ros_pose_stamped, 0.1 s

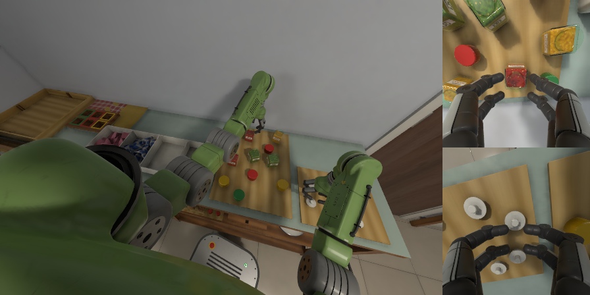R 463 -230 45, 0 0 -100, 0 100 0, 21, tips 18 -18 131, 18 18 131, -18 18 131, -18 -18 131. L 678 130 103, 1 1 -100, -10 99 1, 41, tips 18 29 147, 18 -29 147, -18 -29 147, -18 29 147. Base. Head 26 53. Camera 101 32 669, 54 26 -80, 43 -90 0
right_pose: {position: {x: 0.4635, y: -0.2300, z: 0.0455}, orientation: {x: 0.000, y: 1.000, z: 0.000, w: 0.001}}
right_gripper: {position: 0.0206}
right_thumb: {thumb_x: 0.0184, thumb_y: -0.0182, thumb_z: 0.1306}
right_index: {index_x: 0.0184, index_y: 0.0185, index_z: 0.1306}
right_middle: {middle_x: -0.0184, middle_y: 0.0185, middle_z: 0.1306}
right_ring: {ring_x: -0.0184, ring_y: -0.0185, ring_z: 0.1306}
left_pose: {position: {x: 0.6779, y: 0.1296, z: 0.1033}, orientation: {x: -0.050, y: 0.999, z: 0.006, w: 0.003}}
left_gripper: {position: 0.0413}
left_thumb: {thumb_x: 0.0184, thumb_y: 0.0287, thumb_z: 0.1468}
left_index: {index_x: 0.0184, index_y: -0.0286, index_z: 0.1467}
left_middle: {middle_x: -0.0184, middle_y: -0.0286, middle_z: 0.1467}
left_ring: {ring_x: -0.0184, ring_y: 0.0286, ring_z: 0.1467}
base: {forward: 0.0000, left: 0.0000, turn_left: 0.000}
head: {pan: 0.448, tilt: 0.919}

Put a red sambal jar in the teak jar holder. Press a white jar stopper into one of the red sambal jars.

right_pose: {position: {x: 0.4633, y: -0.2316, z: 0.0355}, orientation: {x: 0.001, y: 1.000, z: 0.000, w: 0.001}}
right_thumb: {thumb_x: 0.0184, thumb_y: -0.0179, thumb_z: 0.1302}
right_index: {index_x: 0.0184, index_y: 0.0185, index_z: 0.1308}
right_middle: {middle_x: -0.0184, middle_y: 0.0185, middle_z: 0.1308}
right_ring: {ring_x: -0.0184, ring_y: -0.0185, ring_z: 0.1309}
left_pose: {position: {x: 0.6786, y: 0.1298, z: 0.0893}, orientation: {x: -0.050, y: 0.999, z: 0.006, w: 0.004}}
left_gripper: {position: 0.0329}
left_thumb: {thumb_x: 0.0184, thumb_y: 0.0222, thumb_z: 0.1468}
left_index: {index_x: 0.0184, index_y: -0.0226, index_z: 0.1467}
left_middle: {middle_x: -0.0184, middle_y: -0.0226, middle_z: 0.1467}
left_ring: {ring_x: -0.0184, ring_y: 0.0226, ring_z: 0.1467}
base: {forward: -0.0001, left: -0.0001, turn_left: 0.000}
